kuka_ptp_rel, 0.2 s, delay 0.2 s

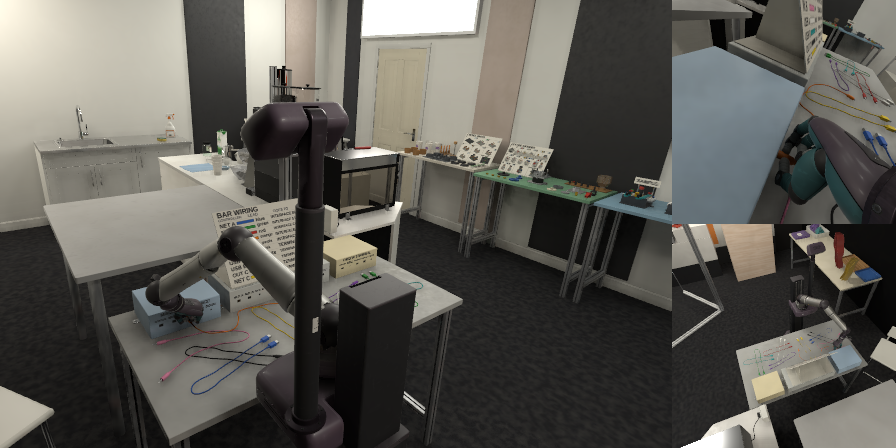R joints -18 67 16 62 117 -69 -29, 682 151 35, 32 1 -95, 5 -100 1, 0, tips 17 37 106, 18 57 108, 7 45 62, -10 43 56, -22 42 51. Torso joints 705. Base. Camera -643 564 901, 73 -59 -34, -61 -79 4

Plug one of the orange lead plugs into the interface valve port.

PTP_REL {A1 0.05, A2 -0.32, A3 0.05, A4 0.37, A5 -0.01, A6 -0.02, A7 -0.11}
